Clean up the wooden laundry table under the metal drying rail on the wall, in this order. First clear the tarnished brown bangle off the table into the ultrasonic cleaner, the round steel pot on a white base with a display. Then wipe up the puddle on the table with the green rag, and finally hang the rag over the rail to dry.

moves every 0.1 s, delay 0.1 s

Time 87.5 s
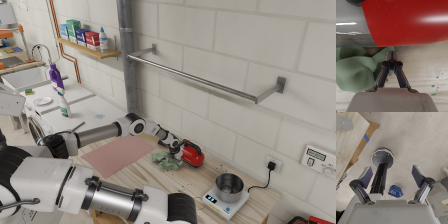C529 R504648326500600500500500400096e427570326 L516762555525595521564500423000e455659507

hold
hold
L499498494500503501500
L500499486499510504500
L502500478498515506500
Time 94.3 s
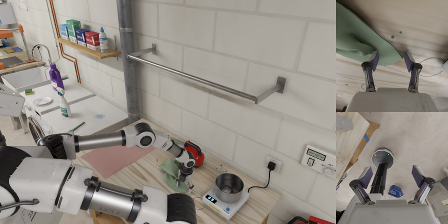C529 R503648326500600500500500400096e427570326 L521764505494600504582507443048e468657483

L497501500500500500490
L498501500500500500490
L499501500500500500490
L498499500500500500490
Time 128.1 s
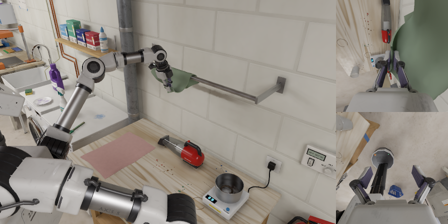C529 R504648326500600500500500400096e427570326 L500632558525594524567466566006e414590512

hold
hold
hold
hold
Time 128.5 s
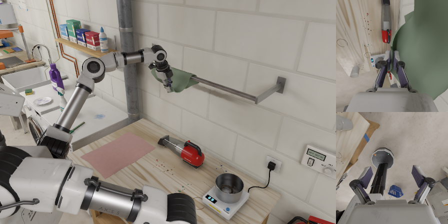C529 R504648326500600500500500400096e427570326 L500632558525594524567466566006e414590512

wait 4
L498495499500501500500
L498492499
L498493499
L498496498
hold
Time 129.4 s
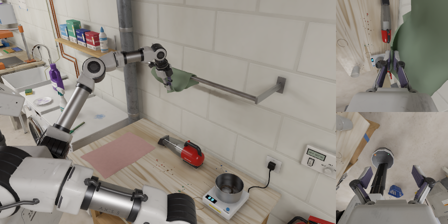C529 R504648326500600500500500400096e427570326 L500630558525594523568466565006e415589512

hold
hold
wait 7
L498499498500500500528
hold
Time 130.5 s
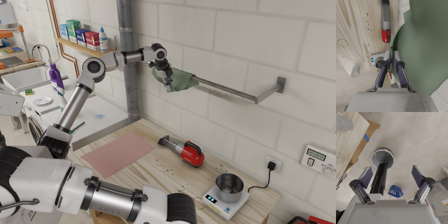C529 R504648326500600500500500400096e427570326 L500630558525594523568466565008e415589512

hold
hold
hold
hold
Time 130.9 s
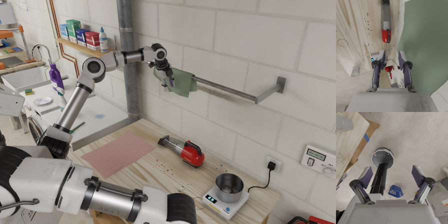C529 R504648326500600500500500400096e427570326 L500630558525594523568466565034e415589512

hold
hold
hold
hold
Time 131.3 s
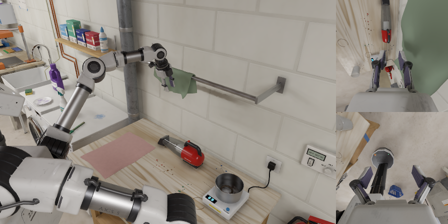C529 R504648326500600500500500400096e427570326 L500630558525594523568466565034e415589512

hold
hold
hold
hold
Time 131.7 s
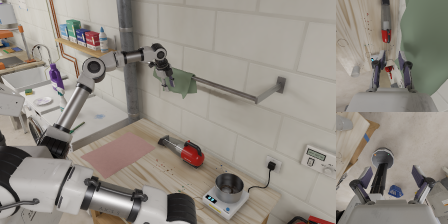C529 R504648326500600500500500400096e427570326 L500630558525594523568466565034e415589512

hold
hold
hold
hold
